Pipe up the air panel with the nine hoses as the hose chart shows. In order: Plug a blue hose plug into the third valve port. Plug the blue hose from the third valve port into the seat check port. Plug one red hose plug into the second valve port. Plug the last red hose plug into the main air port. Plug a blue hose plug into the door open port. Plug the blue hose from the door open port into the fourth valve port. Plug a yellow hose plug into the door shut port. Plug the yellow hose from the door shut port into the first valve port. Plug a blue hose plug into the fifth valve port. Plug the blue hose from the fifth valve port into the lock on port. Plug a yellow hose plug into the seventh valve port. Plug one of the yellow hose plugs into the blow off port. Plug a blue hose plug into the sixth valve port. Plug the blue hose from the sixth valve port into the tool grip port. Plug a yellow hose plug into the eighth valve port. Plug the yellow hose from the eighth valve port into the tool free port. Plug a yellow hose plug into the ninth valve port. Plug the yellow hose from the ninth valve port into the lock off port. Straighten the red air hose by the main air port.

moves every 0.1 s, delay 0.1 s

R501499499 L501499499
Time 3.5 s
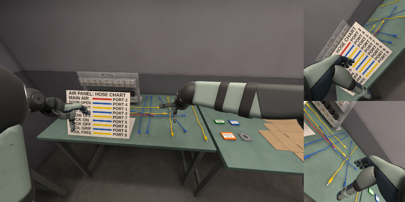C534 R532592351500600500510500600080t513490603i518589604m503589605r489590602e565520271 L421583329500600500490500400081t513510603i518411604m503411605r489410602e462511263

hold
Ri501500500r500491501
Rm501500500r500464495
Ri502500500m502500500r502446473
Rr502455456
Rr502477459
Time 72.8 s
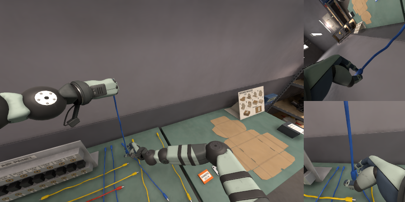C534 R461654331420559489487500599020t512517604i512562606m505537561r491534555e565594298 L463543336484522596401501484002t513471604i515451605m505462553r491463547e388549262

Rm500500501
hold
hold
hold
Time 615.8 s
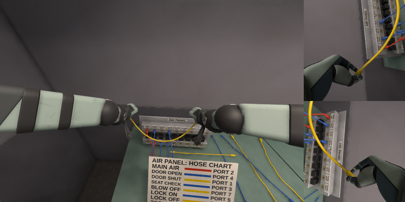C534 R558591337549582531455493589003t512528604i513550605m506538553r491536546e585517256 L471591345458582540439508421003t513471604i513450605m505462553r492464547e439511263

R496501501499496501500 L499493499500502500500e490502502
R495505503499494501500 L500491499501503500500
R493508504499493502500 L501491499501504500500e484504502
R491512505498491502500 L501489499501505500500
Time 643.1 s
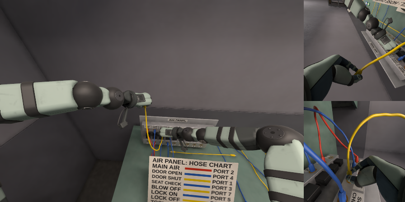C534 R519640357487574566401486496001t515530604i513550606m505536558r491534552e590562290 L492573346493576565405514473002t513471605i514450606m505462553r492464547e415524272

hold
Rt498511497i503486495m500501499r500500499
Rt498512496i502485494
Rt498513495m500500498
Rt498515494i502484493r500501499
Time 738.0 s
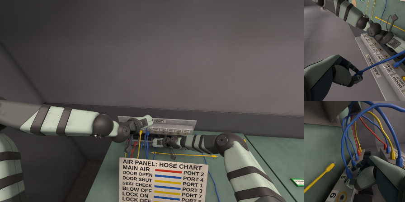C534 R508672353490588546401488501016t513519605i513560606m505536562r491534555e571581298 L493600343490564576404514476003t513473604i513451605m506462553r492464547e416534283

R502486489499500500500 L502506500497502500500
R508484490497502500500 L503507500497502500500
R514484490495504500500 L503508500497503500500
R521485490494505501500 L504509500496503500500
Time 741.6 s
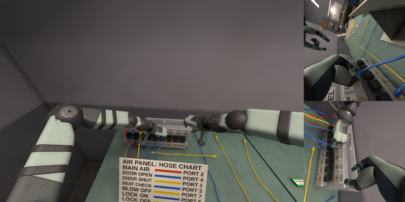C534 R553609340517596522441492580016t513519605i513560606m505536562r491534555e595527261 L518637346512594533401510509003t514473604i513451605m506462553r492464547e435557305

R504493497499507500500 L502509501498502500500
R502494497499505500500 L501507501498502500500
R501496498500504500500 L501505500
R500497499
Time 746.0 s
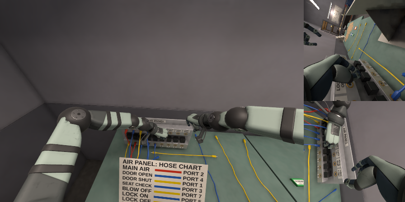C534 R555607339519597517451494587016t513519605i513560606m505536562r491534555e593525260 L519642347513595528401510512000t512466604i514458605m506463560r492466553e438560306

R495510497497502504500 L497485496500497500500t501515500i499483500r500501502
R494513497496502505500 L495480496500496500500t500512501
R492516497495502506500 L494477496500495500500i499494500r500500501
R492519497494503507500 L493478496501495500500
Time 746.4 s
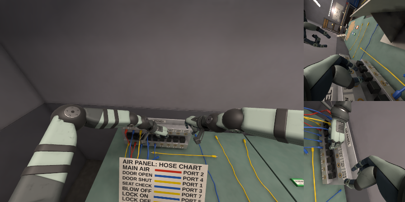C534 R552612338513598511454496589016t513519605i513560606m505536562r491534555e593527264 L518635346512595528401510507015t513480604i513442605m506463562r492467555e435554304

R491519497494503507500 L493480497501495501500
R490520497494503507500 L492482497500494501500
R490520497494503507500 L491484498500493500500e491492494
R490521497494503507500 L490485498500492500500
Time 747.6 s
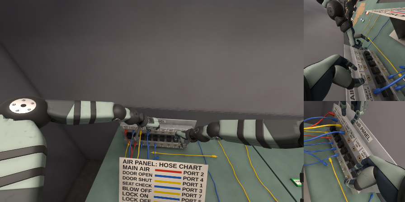C534 R539639336486598488464507593016t513519605i513560606m505536562r491534555e593544280 L503617345501595531403508477016t513481605i513441605m506463562r492466556e423542294

R487524499495503505500 L479491500500492500500
R487524499496502505500 L478490501500492500500
R486524500497501504500 L478490500500492501500
R486523500497502504500 L480490500501492501500
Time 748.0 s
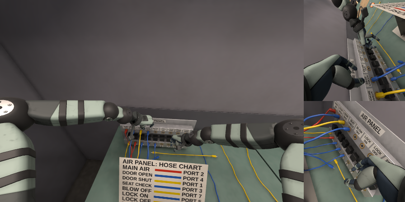C534 R533651336477595481467511594016t513519605i513560606m505536562r491534555e590555287 L493613346496595532407508465016t513481605i513441605m506463562r492466556e416539288

R486522500498502503500 L481491500501492501500
R486522500498501503500 L481491501500492501500
R485522500498501503500e491524511 L482491501500493501500
R485522501498501503500 L483491501501492500500
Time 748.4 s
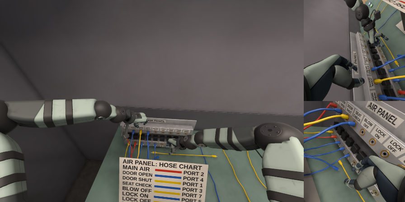C534 R528659336473594478468513594016t513519605i513560606m505536562r491534555e587561291 L485609346492594532411508455016t513481605i513441605m506463562r492466556e413538285

R485522500498501502500 L483491501501492500500
R485522500499501502500 L483490500500492501500
R486522501 L484491500500492501500
R489520501 L486492500500493501500
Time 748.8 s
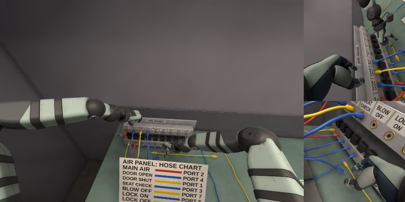C534 R521669336470592475469515594016t513519605i513560606m505536562r491534555e582570294 L478606347488594531417507445016t513481605i513441605m506463562r492466556e410536281

R490517501500500500500 L488493500500494501500
R493513501 L491495500501496500500
R495509500 L494496499501497500500
R498505500 L497497499500498500500
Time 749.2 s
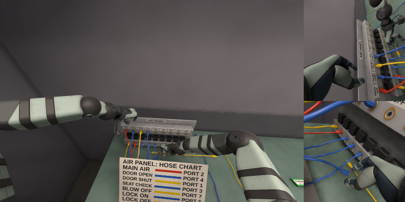C534 R516678338469592475469515594016t513519605i513560606m505536562r491534555e577578296 L472604348485594531422507438016t513481605i513441605m506463562r492466556e408535278

hold
L501499499
hold
hold
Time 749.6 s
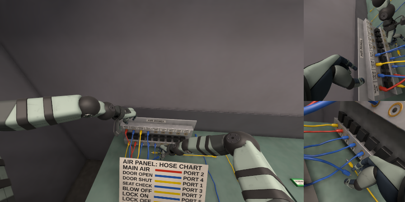C534 R516679338469592475469515594016t513519605i513560606m505536562r491534555e576578297 L471603348484594530423507437016t513481605i513441605m506463562r492466556e408535278

hold
R501499499
L501499498
R501499499
hold
R501499499
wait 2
R500500499
R499501500
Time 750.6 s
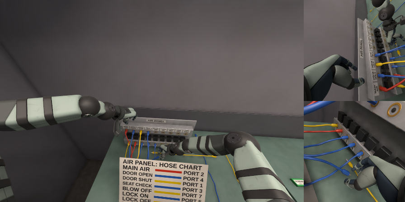C534 R516679338469592475469515594016t513519605i513560606m505536562r491534555e577578297 L471603348484594530423507437016t513481605i513441605m506463562r492466556e408535278

R498502500
R498502499
R498503499
R498504499
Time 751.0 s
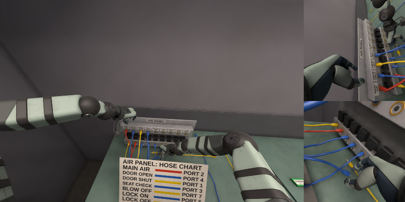C534 R515680338469592475469515594016t513519605i513560606m505536562r491534555e576579297 L471603348484594530423507437016t513481605i513441605m506463562r492466556e408535278

R497504499
R497504500
R497504500
R498504499
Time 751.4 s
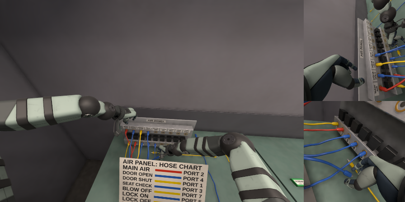C534 R514682338469592475469515594016t513519605i513560606m505536562r491534555e574581297 L471603348484594530423507437016t513481605i513441605m506463562r492466556e408535278

R498504499
R498504499
R499504499
R499503499
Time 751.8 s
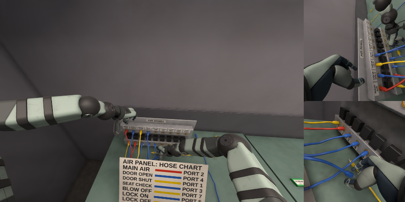C534 R513684338469592475469515594016t513519605i513560606m505536562r491534555e573583297 L471603348484594530423507437016t513481605i513441605m506463562r492466556e408535278

R499502499
hold
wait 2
Rt500503500i500496500
Rt500505500i500494500
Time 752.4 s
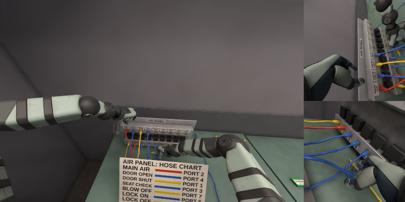C534 R512685338469592475469515594016t513519605i513560606m505536562r491534555e572584297 L471603348484594530423507437016t513481605i513441605m506463562r492466556e408535278

Ri500494500
Rt499505500i500494500
Rt499504500i500494500
Rt499504500i500494500
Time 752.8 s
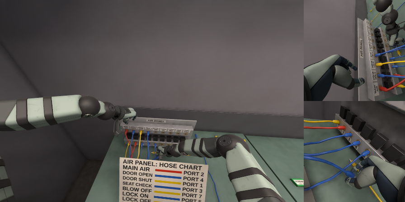C534 R512685338469592475469515594007t513525605i513553606m505536562r491534555e572584297 L471603348484594530423507437016t513481605i513441605m506463562r492466556e408535278

Rt500505500i501493500
Rt501503499i501496498
Rt501507498i501492497m500500499r500500499
Rt501511496i502489495m500500497r500500497
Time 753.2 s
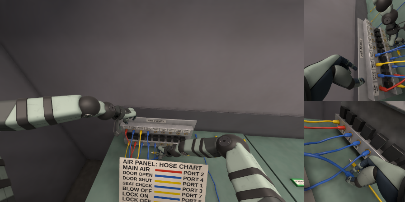C534 R512685338469592475469515594004t513526605i513550606m505536562r491534555e572584297 L471603348484594530423507437016t513481605i513441605m506463562r492466556e408535278

hold
Rt501512496i502489496m500500497
Rm500500497r500500498
Rr500500498
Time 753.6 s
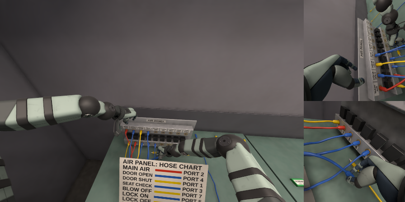C534 R512685338469592475469515594003t513527604i514549605m505537559r491534552e572584297 L471603348484594530423507437016t513481605i513441605m506463562r492466556e408535278

Rt501510497m500500497r500500498
hold
Rm500500497r500501498
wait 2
Rt501511497m500501498r500501498
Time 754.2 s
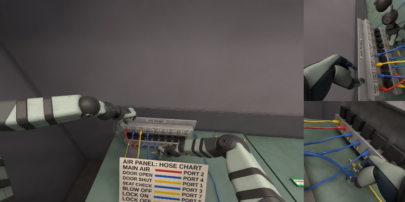C534 R512685338469592475469515594003t513527604i514549605m506537554r491535549e572584297 L471603348484594530423507437016t513481605i513441605m506463562r492466556e408535278

hold
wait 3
R502494498501499500500t501513496i502488496
R504488498502498500500t501514495i502487495
R506482498503496499500i502486495
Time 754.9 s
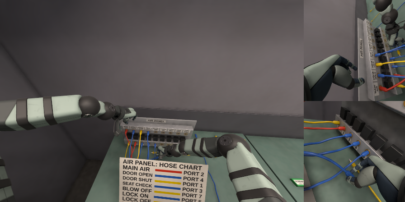C534 R513682338470592476467513594003t513528604i514549605m506538553r491536547e574582297 L471603348484594530423507437016t513481605i513441605m506463562r492466556e408535278

R507479498504494498500
R507478498505492498500
R507480498506491497500e508485497
R506482499507490497500
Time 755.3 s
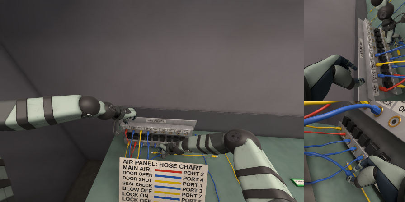C534 R516675338474594479459509591003t513528604i513550606m506538553r491536547e576576297 L471603348484594530423507437016t513481605i513441605m506463562r492466556e408535278

R505484499507489497500 L501499499
R505486499507489497500
R505488499507490497500
R504488500507490497500
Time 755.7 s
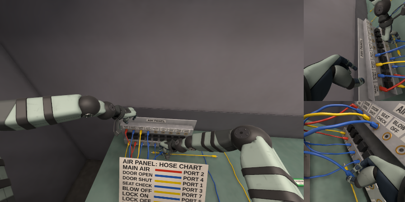C534 R518668338482598487445501583003t513528604i513550606m506538553r491536547e578568295 L471602348484594530423507437016t513481605i513441605m506463562r492466556e408535278

R503488500507489497500
R502488500507489497500
R502489500507490497500
R501489501507490497500
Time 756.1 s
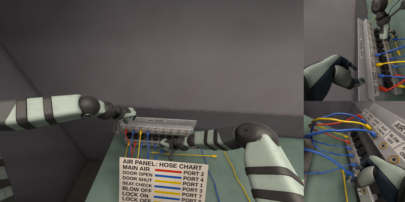C534 R519664339487599494434496575003t513528604i513550606m506538553r491536547e579565295 L471603348484594530423507437016t513481605i513441605m506463562r492466556e408535278

R501489501507490497500
R501488502507489497500
R501488502507489497500
R501488502507490497500
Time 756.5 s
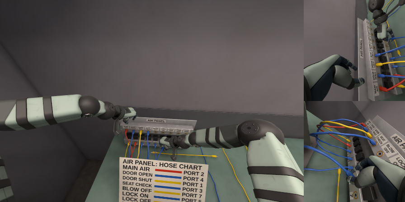C534 R520659341492600502423492563003t513528604i513550606m506538553r491536547e578561294 L471603348484594530423507437016t513481605i513441605m506463562r492466556e408535278

R501489502507490497500
R501489503507490497500
R501488503507490497500
R501488503507489497500
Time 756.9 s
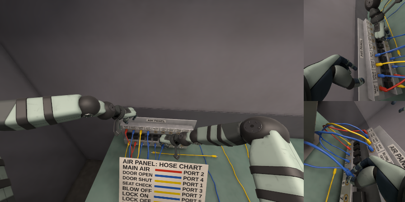C534 R520655342495599512414490550003t513528604i513550606m506538553r491536547e578557293 L471603348484594530423507437016t513481605i513441605m506463562r492466556e408535278

R501488503507489497500
R500487503507490497500
R500485504507490497500
R500484504507490497500
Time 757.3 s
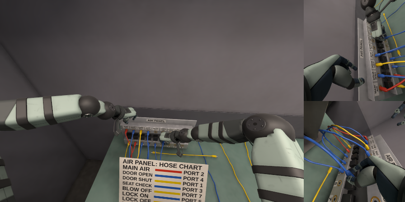C534 R520649345497598522407489535003t513528604i513550606m506538553r491536547e577553292 L471603348484594530423507437016t513481605i513441605m506463562r492466556e408535278

R500484504507490497500
R499485504506491498500
R499488504505492498500
R499491503504494498500
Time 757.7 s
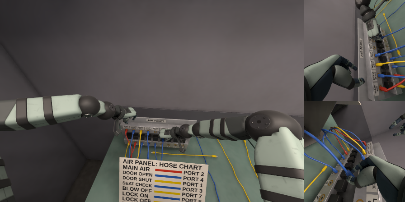C534 R519643347497595530403490521003t513528604i513550606m506538553r491536547e576550291 L471603348484594530423507437016t513481605i513441605m506463562r492466556e408535278

R500493502503496499500
R500495500
hold
hold
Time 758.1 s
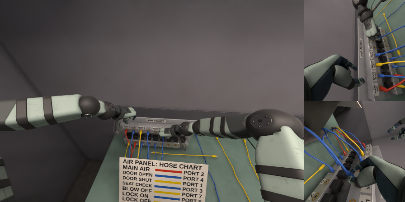C534 R519641348497594533402491516003t513528604i513550606m506538553r491536547e576548290 L471603348484594530423507437016t513481605i513441605m506463562r492466556e408535278

hold
R501500499501500500500
R501499500502500499500t500512496i503484494
R501499500502500499500
R501498500502500499500
R501499500502501500500
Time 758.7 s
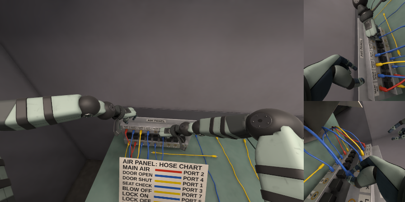C534 R519641349498594535402492515003t513528604i514549606m506538553r491536547e575548290 L471603348484594530423507437016t513481605i513441605m506463562r492466556e408535278

R502499501503501500500
R502499501
R501499501
R501499501
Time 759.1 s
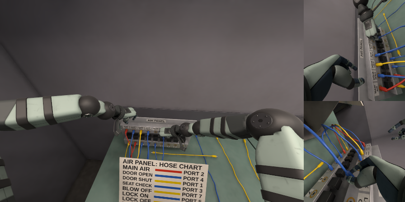C534 R520641350498592538402491516003t513528604i514549606m506538553r491536547e575548290 L471603348484594530423507437016t513481605i513441605m506463562r492466556e408535278

hold
R501499501
hold
R500499501
